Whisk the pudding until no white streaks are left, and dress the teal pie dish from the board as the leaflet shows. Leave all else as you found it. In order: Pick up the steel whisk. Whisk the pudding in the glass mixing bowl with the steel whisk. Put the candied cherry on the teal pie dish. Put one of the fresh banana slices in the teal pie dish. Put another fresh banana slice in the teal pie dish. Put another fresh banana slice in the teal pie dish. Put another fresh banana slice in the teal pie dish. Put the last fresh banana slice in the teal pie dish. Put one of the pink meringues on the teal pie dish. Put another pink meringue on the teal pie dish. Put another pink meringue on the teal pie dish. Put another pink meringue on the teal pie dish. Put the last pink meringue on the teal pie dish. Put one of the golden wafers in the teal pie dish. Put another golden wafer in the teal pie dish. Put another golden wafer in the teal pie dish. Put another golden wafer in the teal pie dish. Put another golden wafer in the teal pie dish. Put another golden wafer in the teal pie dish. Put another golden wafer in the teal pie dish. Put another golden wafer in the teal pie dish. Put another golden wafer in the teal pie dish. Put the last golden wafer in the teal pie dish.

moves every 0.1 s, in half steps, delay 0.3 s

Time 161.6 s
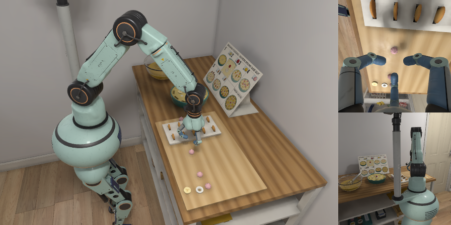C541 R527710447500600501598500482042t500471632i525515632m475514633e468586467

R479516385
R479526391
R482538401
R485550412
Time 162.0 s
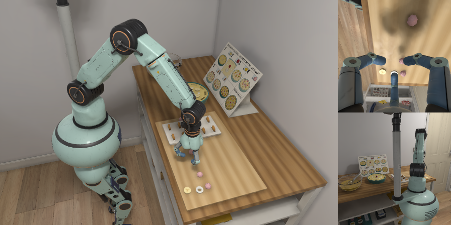C541 R523712421500600501598500481042t500471632i525515632m475514633e468589454

R488552433
R491540459
R496524480
R500510494
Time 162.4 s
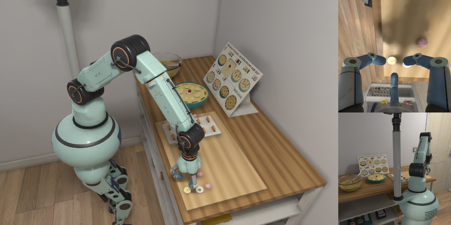C541 R519721400500600501598500481042t500471632i525515632m475514633e470597441

hold
hold
hold
R501510504
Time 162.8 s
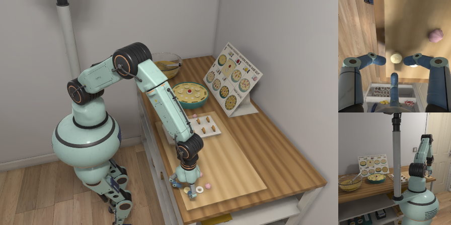C541 R519725396500600500598500481042t500471632i525515632m475514633e471602436

R504520505
R506528505
R506532505
R503526503
R500516500
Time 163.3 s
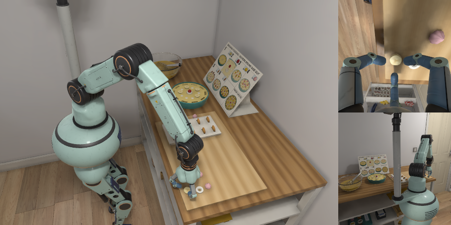C541 R519728396500600500598500481042t500471632i525515632m475514633e472603436

hold
Ri500500501
hold
Rt500499501
